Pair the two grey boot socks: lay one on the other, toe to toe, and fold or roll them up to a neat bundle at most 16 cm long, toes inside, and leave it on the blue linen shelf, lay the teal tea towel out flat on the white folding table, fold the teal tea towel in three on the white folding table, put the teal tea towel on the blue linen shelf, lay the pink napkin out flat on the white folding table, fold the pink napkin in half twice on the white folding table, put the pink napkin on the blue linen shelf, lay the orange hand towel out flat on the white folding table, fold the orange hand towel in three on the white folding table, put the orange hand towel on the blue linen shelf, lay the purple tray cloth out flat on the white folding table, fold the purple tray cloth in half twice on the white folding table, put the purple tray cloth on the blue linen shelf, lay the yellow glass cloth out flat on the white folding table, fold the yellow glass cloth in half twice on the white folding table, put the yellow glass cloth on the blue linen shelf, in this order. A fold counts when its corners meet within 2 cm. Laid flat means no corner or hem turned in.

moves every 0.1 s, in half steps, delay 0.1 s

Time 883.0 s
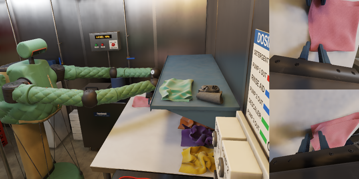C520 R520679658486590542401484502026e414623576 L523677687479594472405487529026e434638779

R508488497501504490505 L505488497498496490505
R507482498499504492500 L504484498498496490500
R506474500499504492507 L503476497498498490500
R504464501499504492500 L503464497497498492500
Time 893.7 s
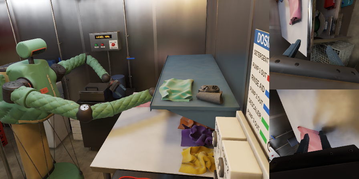C520 R525676658502567574498574433032e407643563 L460677726570562464445579528080e355608847

R493488505
R492488506
R492490506
R492492509
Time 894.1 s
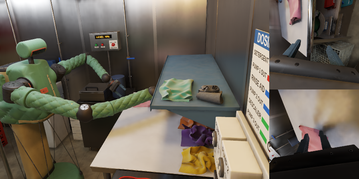C520 R524675660502567574498574433032e407642563 L460677725570562464445579528080e355608847

R491492511
R489494509
R489494509
R491496508
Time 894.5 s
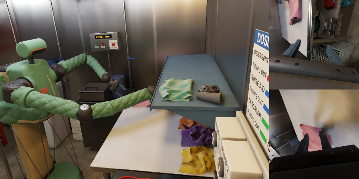C520 R522674662502567574498574433032e407642563 L460677726570562464445579528080e355608847

R492496506
R492496503
R493494502
hold
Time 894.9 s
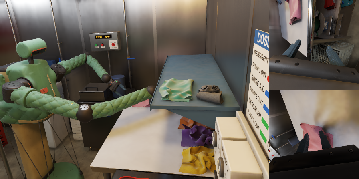C520 R521674663502567574498574433032e407643562 L460677726570562464445579528080e355608847

hold
hold
R497498495
R498498490
R497498485
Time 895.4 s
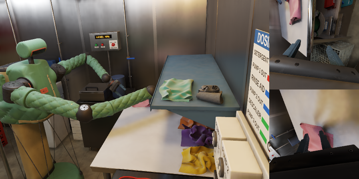C520 R521674663502567574498574433032e407643562 L460677726570562464445579528080e355608847

R497496482
R495498478
R495498478e503496505
R491498479
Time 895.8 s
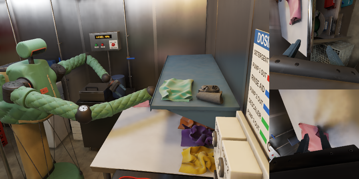C520 R521675659502567574498574433032e406643560 L460677725570562464445579528080e355608847

R487496478
R484498476
R484498476
R486498480
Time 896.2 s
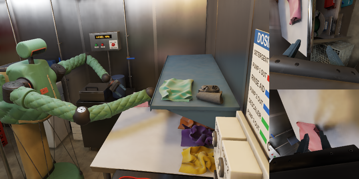C520 R519675654503567574498574433032e405643555 L460677725570562464445579528080e355608847

R489498485
hold
hold
hold
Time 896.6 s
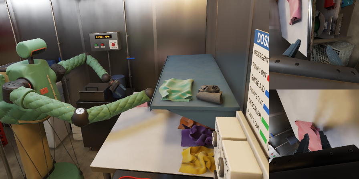C520 R518675652503567574498574433032e403644551 L460677726570562464445579528080e355608847

hold
R498498499496496499500
R503500500490492499500
R507502504487488500500
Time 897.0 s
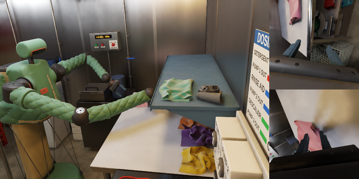C520 R518675652501569573500573431032e404643552 L460677725570562464445579528080e355608847

R509502505484486500500
R506502508483486499500
R505502507484486500500
R502500507487490500500
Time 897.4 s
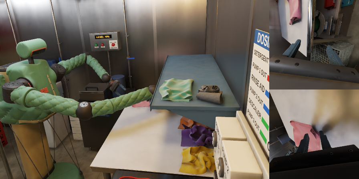C520 R520677654494576564507565424032e408637561 L460677726570562464445579528080e355608847

R499498510490492497500
R495500512491494498500
R493498515493494499500
R494498516493496499500
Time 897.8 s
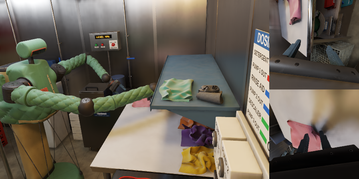C520 R520678656491581558512559420032e410634567 L460677725570562464445579528080e355608847

R494498516494496498500
R494498510
R495498503497498500500
R496496502
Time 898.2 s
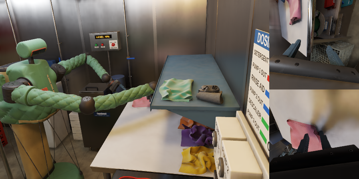C520 R520678659490583555515556419032e411632570 L460677726570562464445579528080e355608847

hold
hold
hold
R497498497501500498497
R497498497501500498489
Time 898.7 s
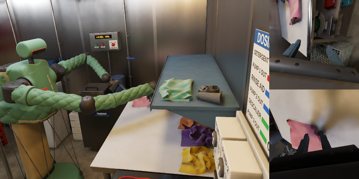C520 R520678660490583554515555418032e412632571 L460677726570562464445579528080e355608847

R498500496
R498500496500500500490
R498502493
R498502493500500500494
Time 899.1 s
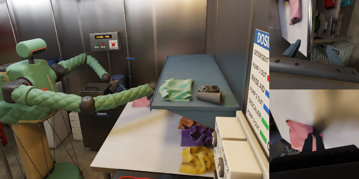C520 R520679659490583555516556418011e411632570 L460677726570562464445579528080e355608847

R499502492
R500502494
R498502496
R497500497
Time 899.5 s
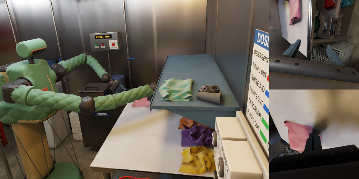C520 R521680658490583555516556418003e411633570 L460677726570562464445579528080e355608847

hold
hold
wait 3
R493492499500502500500
R490486499
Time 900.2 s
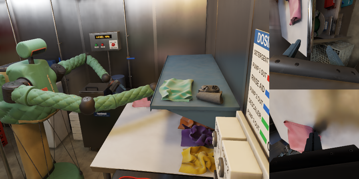C520 R520680658490583555515556418003e411633570 L460677726570562464445579528080e355608847

R488478498500504500500
R486470498500506500500
R483468499500506500500
R480470499500504500500
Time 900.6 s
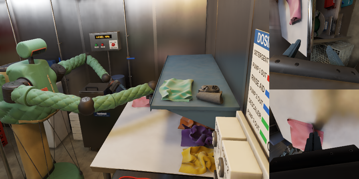C520 R518675658492583555512556418002e410632566 L460677725570562464445579528080e355608847

R480470499500504500500
R482470500501506498500
R477470502501506498500
R474470499502506501500
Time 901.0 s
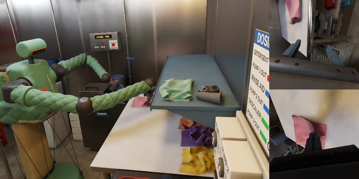C520 R515670658495583556509556418002e409630561 L460677726570562464445579528080e355608847

R473470501502506501500
R472472502500506500500
R474474499500504500500
R476480500500504500500
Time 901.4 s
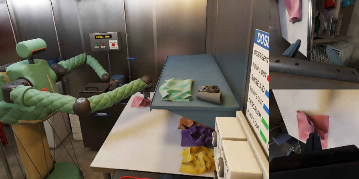C520 R509664658497583556506556417002e407628554 L460677725570562464445579528080e355608847

R483486499
R488490498
R493492499
hold
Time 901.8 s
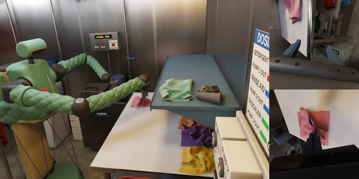C520 R507662658498583556504556417002e406627551 L460677726570562464445579528080e355608847

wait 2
R500500497
R503504497503500500500
R504512495504500501500
R508516494506500500500
